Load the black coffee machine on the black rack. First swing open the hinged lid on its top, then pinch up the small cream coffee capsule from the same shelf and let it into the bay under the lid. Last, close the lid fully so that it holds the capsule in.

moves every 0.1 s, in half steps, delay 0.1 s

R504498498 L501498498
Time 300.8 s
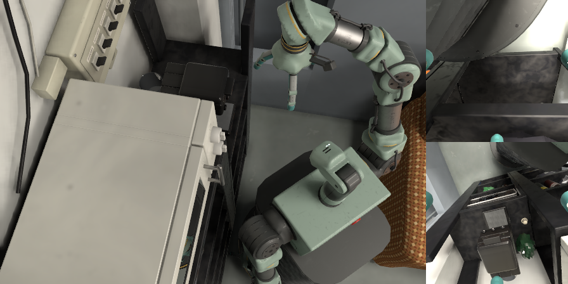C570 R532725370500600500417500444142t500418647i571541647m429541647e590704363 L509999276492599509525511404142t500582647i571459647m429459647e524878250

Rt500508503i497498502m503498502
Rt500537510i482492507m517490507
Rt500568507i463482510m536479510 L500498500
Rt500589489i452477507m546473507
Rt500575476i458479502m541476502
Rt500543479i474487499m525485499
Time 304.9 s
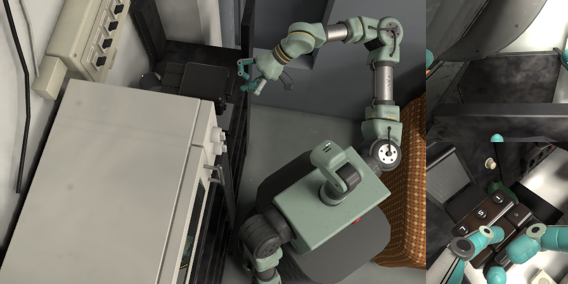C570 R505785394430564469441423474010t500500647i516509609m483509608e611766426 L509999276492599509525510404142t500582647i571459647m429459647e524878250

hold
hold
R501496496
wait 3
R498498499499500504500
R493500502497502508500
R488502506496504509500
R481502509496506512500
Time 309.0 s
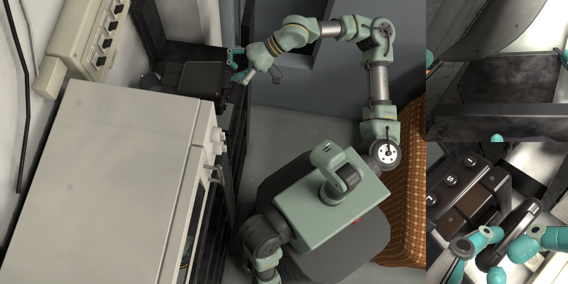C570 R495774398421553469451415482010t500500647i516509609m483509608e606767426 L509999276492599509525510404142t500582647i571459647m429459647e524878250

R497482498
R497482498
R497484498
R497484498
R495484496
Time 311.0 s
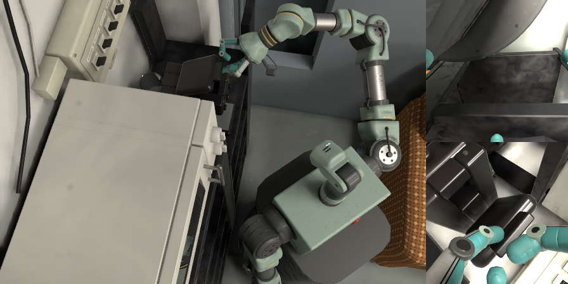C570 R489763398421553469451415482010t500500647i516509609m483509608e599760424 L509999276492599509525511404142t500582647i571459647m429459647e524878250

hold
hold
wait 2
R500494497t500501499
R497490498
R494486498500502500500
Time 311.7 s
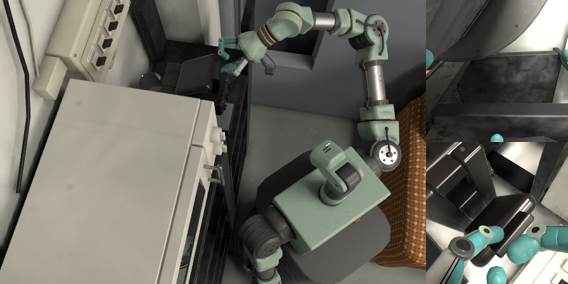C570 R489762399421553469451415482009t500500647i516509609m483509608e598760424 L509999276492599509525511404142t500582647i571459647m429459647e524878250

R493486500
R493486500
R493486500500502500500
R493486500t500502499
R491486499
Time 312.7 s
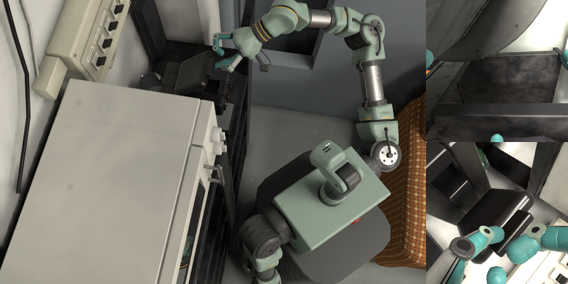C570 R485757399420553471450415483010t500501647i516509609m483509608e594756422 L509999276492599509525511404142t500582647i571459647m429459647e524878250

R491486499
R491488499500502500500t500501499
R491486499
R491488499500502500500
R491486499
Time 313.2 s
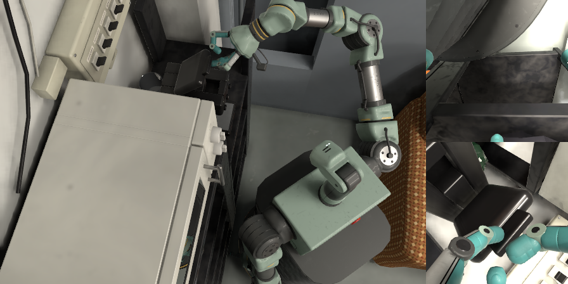C570 R483755400420553472450415483010t500500647i516509609m483509608e592755421 L509999276492599509525511404142t500582647i571459647m429459647e524878250

R491488499500502500500
R488488499
R488488499500502500500
R488488499
R490488497500502500500
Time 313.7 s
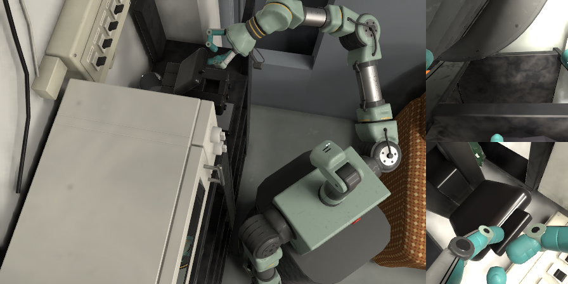C570 R480753400419553473450415484010t500500646i516509609m483509608e590753420 L509999276492599509525511404142t500582647i571459647m429459647e524878250

R490490497
R490490497
R490490500502502501500
R490490500
R487490501
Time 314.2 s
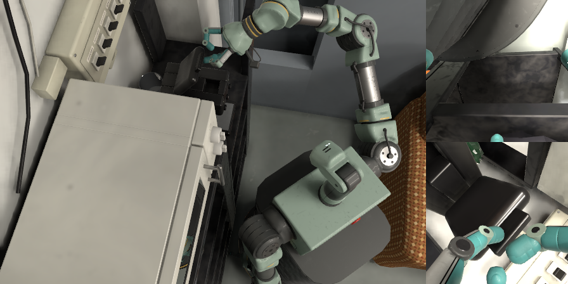C570 R478751400419553474450415484010t500500646i516509609m483509608e587752419 L509999276492599509525511404142t500582647i571459647m429459647e524878250

R488490499500502500500
R488490499
R490490500
R488492499500502500500t500501500
R488492499
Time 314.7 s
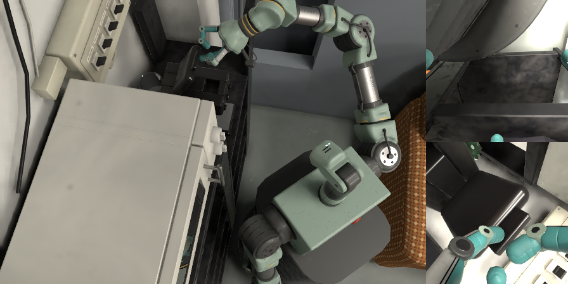C570 R475750401419553475449415485010t500500646i516509609m483509608e585751418 L509999276492599509525511404142t500582647i571459647m429459647e524878250

R487492501
R487490501500502500500
R487490501t500500499
R487492501
R488494499500502500500
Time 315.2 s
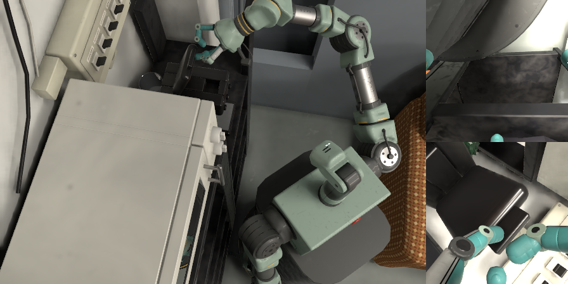C570 R472748401419553476449415486010t500500647i516509609m483509608e582749416 L509999276492599509525511404142t500582647i571459647m429459647e524878250

R488494499
R488494499t500501500
R487494501502502501500
R487494501
R487494501
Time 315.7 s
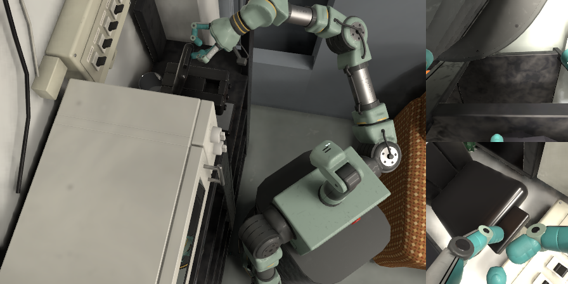C570 R469747402418553477449415486009t500500646i516509609m483509608e579749415 L509999276492599509525511404142t500582647i571459647m429459647e524878250

R491494499500502500500
hold
Rt500501500
hold
hold
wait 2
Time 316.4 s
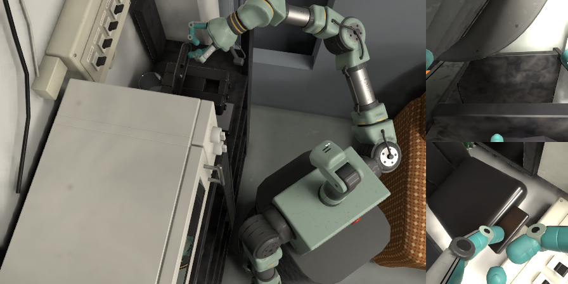C570 R467747402418553478449415487010t500500647i516509609m483509608e577748414 L509999276492599509525511404142t500582647i571459647m429459647e524878250

R501496498
R498496499
R496496499
R494496498
R493496500
R493496500
R494496498500502500500
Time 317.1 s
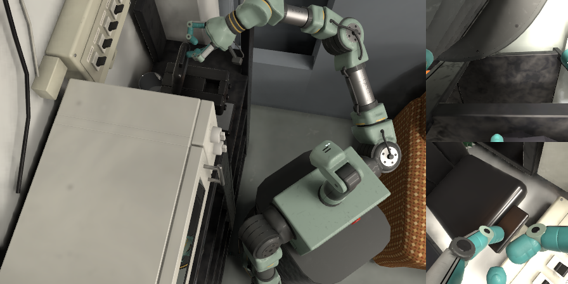C570 R466746403418553478449415486010t500500647i516509609m483509608e576748413 L509999276492599509525511404142t500582647i571459647m429459647e524878250

R494498498t500500499
R494498498
R494496498
R494496501
R494496501
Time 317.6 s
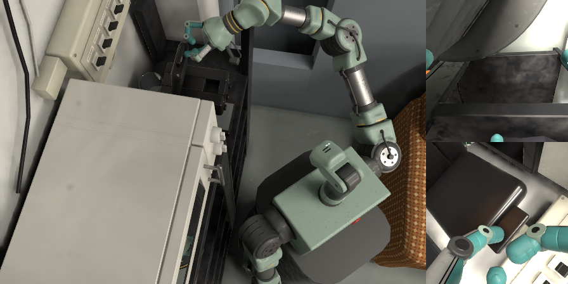C570 R464746403418553479449415487009t500500646i516509609m483509608e574748412 L509999276492599509525511404142t500582647i571459647m429459647e524878250

R494496498
R494496498500502500500t500500501
R494496498
R496496499
R496498499
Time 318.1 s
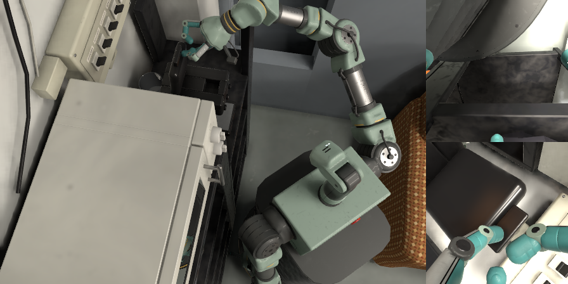C570 R463746403418553479448415488010t500500647i516509609m483509608e573747412 L509999276492599509525511404142t500582647i571459647m429459647e524878250

R494498498
R494498498
R494498498
R502498497
Rt500501499
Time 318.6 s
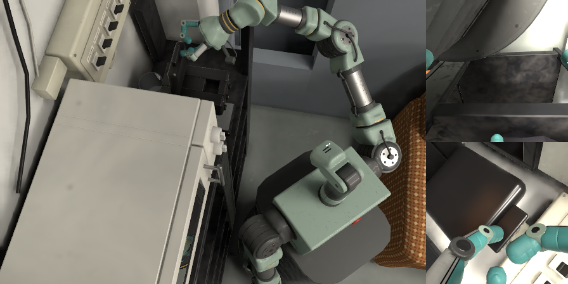C570 R462746403418553479448415488010t500500647i516509609m483509608e571747411 L509999276492599509525511404142t500582647i571459647m429459647e524878250

hold
hold
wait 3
R500496500499502502500
R497496500
R496494502
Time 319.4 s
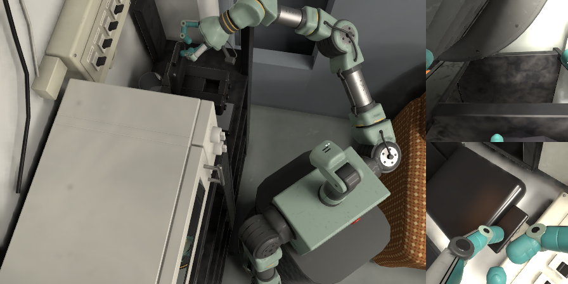C570 R462746403418553479449415488010t500500647i516509609m483509608e572747411 L509999276492599509525511404142t500582647i571459647m429459647e524878250

R493496502t500501500
R501498498t500501500
hold
Rt500502499
Rt500502499
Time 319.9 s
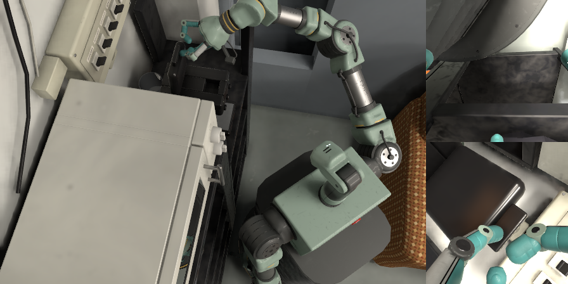C570 R462746403417552480449415488010t500499647i516509609m483509608e572747411 L509999276492599509525511404142t500582647i571459647m429459647e524878250

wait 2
R512496497
R526494492502500501500
R542494486
R553494482t500499500
R554494480
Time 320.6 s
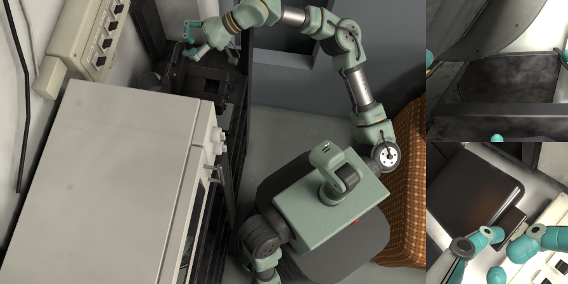C570 R464746403417552480449415488010t500501646i516509609m483509608e575747413 L508999276492599509525511404142t500582647i571459647m429459647e523878250

R547496483
R528498488
R514498495
R502498497
hold
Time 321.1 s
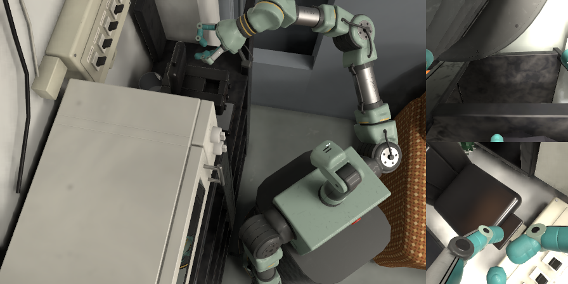C570 R473745400417552480449415488009t500500647i516509609m483509608e583747415 L509999275492599509525511404142t500582647i571459647m429459647e524878250

hold
hold
hold
R505498496
hold
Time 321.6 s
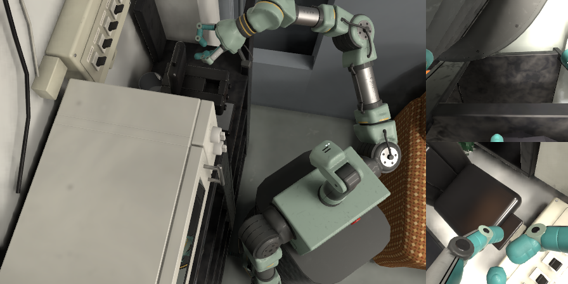C570 R473745400417552480449415488009t500500647i516509609m483509608e583747415 L509999276492599509525511404142t500582647i571459647m429459647e524878250

R504498498
hold
hold
R502498497501500498500
R504502491506496495500
R507510480515490489500
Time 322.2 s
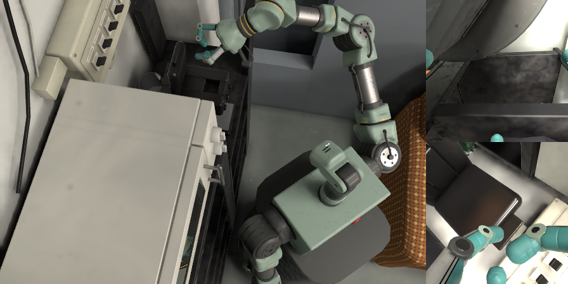C570 R473745400417552480449415488009t500500647i516509609m483509608e583747415 L509999276492599509525511404142t500582647i571459647m429459647e524878250

R514518468527482480500e491460471
R521524458537476473500e491440459
R530526455545470466500e490426443
R540524455548466461500e488424435
R549518459547462460500e489424427
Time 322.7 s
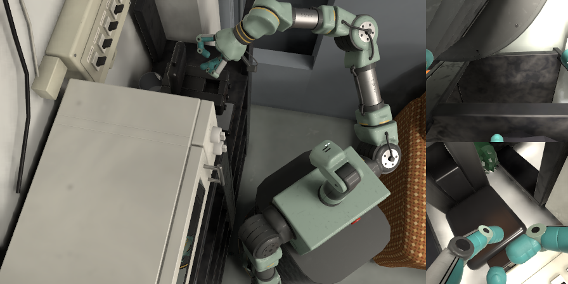C570 R476750394429568482440428465010t500500647i516509609m483509608e582738409 L509999276492599509525510404142t500582647i571459647m429459647e523878250

R556510464542464459500e491426424
R556502471536466464500e496434428
R550496475528472468500e495444435
R541494481519478477500e498460449
R528492488513486485500e498474466
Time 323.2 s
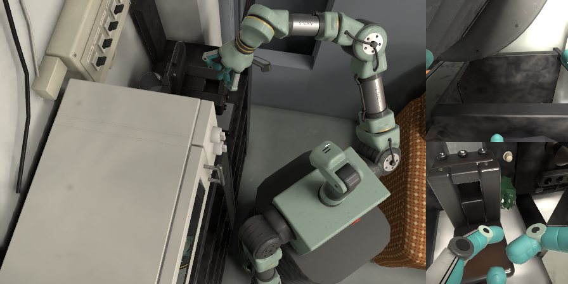C570 R489753387456589491439463430010t500500647i516509609m483509608e581722394 L509999275492599509525511404142t500582647i571459647m429459647e524878250

R516496495e499488482
hold
R504498498
hold
hold
Rt500497502i501501503m500501503
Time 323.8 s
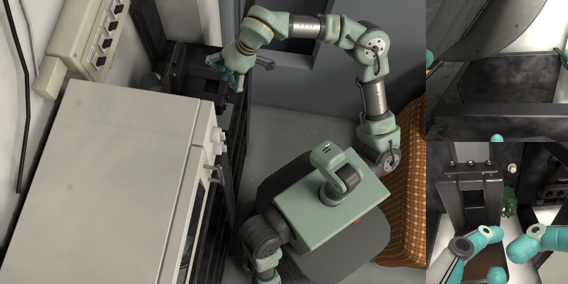C570 R491753386460592493441469425010t500500647i516509609m483509608e581719389 L509999276492599509525511404142t500582647i571459647m429459647e524878250

Rt500479507i507504519m493504519
Rt500456508i527516536m474515536
Rt500438502i546527533m454527533
Rt500446495i542524517m458525517
Rt500463492m475515503
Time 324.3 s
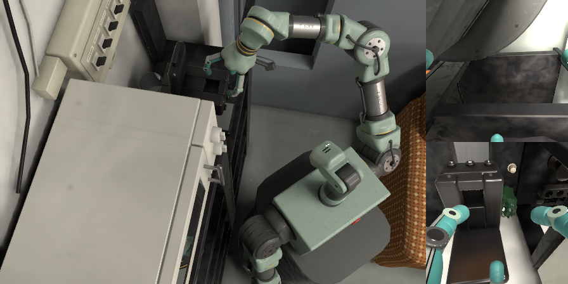C570 R491753386460592493441469425101t500445654i552530648m448530648e581719389 L509999276492599509525511404142t500582647i571459647m429459647e524878250

Rt500482494i513507498m487507498
hold
hold
R501498496t500507500i493496500m507496500
R499500492t500513500i489494500m511494500
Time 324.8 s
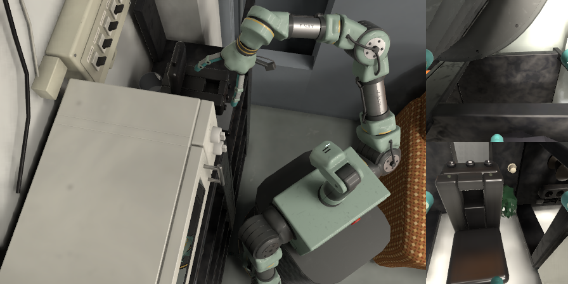C570 R491753386460592493441469425142t500419647i571541647m430540647e581719389 L509999276492599509525511404142t500582647i571459647m429459647e524878250

R495504486501500498500i490495500m510495500
R493504485t500508499i491495499m509495499
R492506484t500505500i491495500m509494500
R492506484501500498500t500505500i491494500m510494500
R491508481502500497500t500506500i490494500m510494500
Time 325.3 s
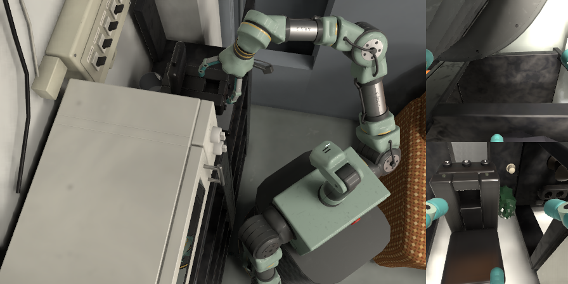C570 R490754384461592494441470425110t500435647i554531647m447531647e580719388 L509999276492599509525511404142t500582647i571459647m429459647e524878250

R491506481t500507500i490494500m510494500
R491506481502500497500t500508500i490494500m510494500
R491506479t500508500i490494500m510494500
R491508479502500497500t500508500i490494500m510494500
R490510480t500508500i489494500m511494500
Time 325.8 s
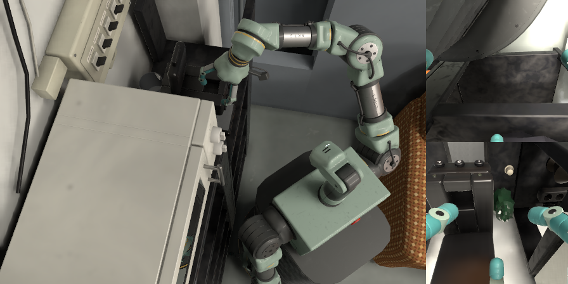C570 R487756380463593495440472425079t500446647i539522647m462522647e577719386 L509999276492599509525511404142t500582647i571459647m429459647e524878250

R489512482502502497500t500509500i489494500m510494500
R489514482t500511500i495497500m505498500
R489516482502500497500t500512500i496498500m504498500
R490516480502500497500t500513500
R490518483502500497500t500504499i493496498m507496498
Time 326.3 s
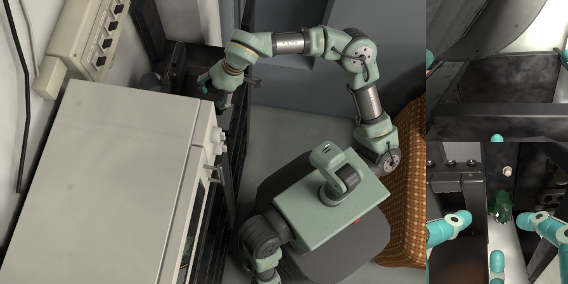C570 R484759376466594497439475425052t500463647i528516647m472516647e573719384 L509999276492599509525511404142t500582647i571459647m429459647e524878250

R489518485502500497500t500511496i483490493m517490493
R489518487t500503500i501500500m499500500
R489518487500500497500t500501501i506503502
R491520489500500497500
R491520489
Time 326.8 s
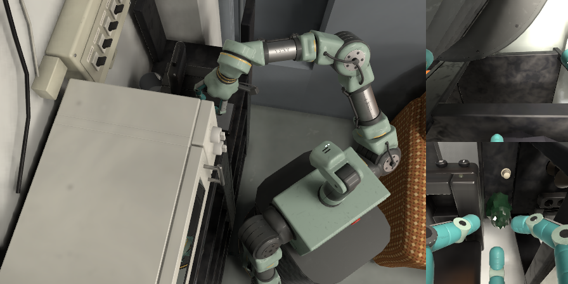C570 R481764373468595498438477425041t500470646i524514646m476514646e569719382 L509999276492599509525511404142t500582647i571459647m429459647e524878250

R491520489502500497500
R491520489
R493520490
R493520492501500498500
R496518495
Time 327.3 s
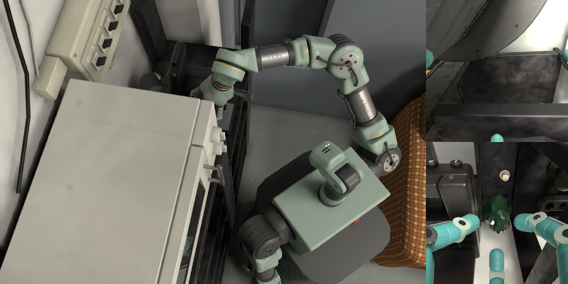C570 R478769371470595498438479424044t500470647i526515646m474515646e565721381 L509999275492599509525511404142t500582647i571459647m429459647e524878250

R496518495501500498500
R496514495501500498500
R496514495
R495510496
R497510498501502498500
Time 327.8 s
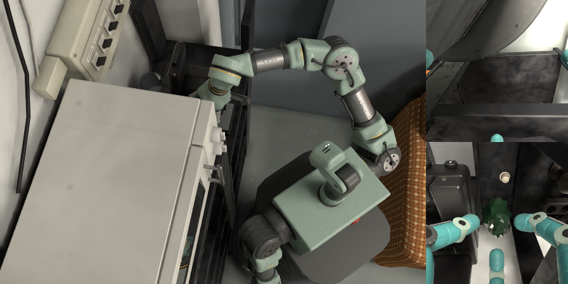C570 R477773370471596499438481424044t500470647i526515646m474515646e563722381 L509999276492599509525511404142t500582647i571459647m429459647e524878250

hold
hold
R504498498
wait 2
R502502497499498502500
R500508497497498500500
R496514495
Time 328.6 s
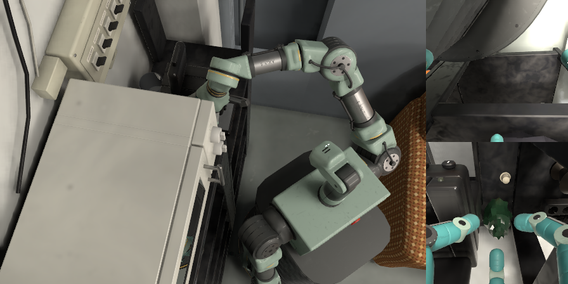C570 R476774370472596500437481425044t500470647i526515646m474515646e562723380 L509999276492599509525511404142t500582647i571459647m429459647e524878250

R496518495496500499500
R496520492
R496520492496500499500
R494522491496500499500
R493524490494500501500
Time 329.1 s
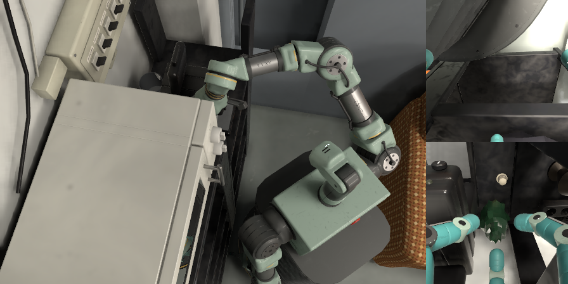C570 R475778369472596497437480425044t500470647i526515646m474515646e560725382 L509999276492599509525511404142t500582647i571459647m429459647e524878250

R493528490494498501500
R493530490
R491532491496498499500
R490532490496500499500
R490534490
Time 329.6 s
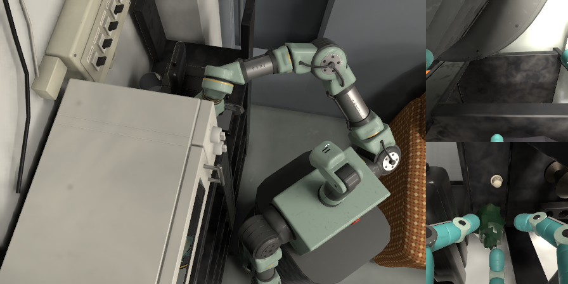C570 R472785366472596493438477425044t500470647i526515646m474515646e557728384 L509999276492599509525511404142t500582647i571459647m429459647e524878250

R491536489496500499500
R490538490
R490538493498500499500
R491540496
R490540497501500498500
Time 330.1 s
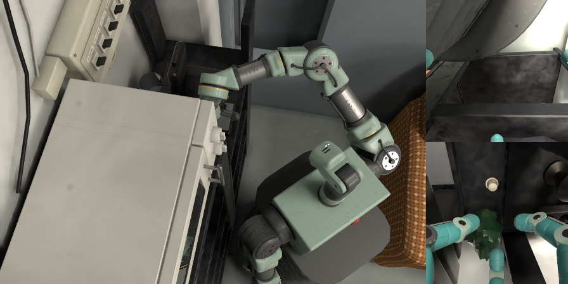C570 R469793364474596491438476426044t500470647i526515646m474515646e553732385 L509999275492599509525511404142t500582647i571459647m429459647e524878250

R490542497
R491542499503500500500
R493542500504500498500
R493540500504500498500
R493540500504500498500
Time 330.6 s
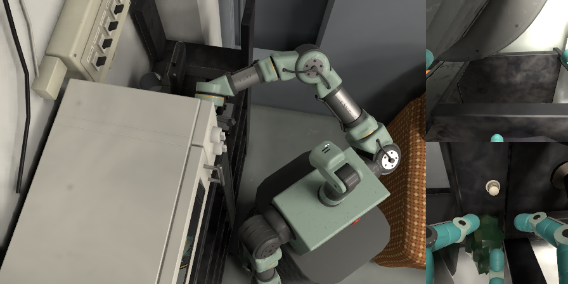C570 R466803364475596492437477425044t500470647i526515646m474515646e549737385 L509999275492599509525511404142t500582647i571459647m429459647e524878250

R491540499
R492542497504500498500
R491540496
R491538496504502498500
R492538497
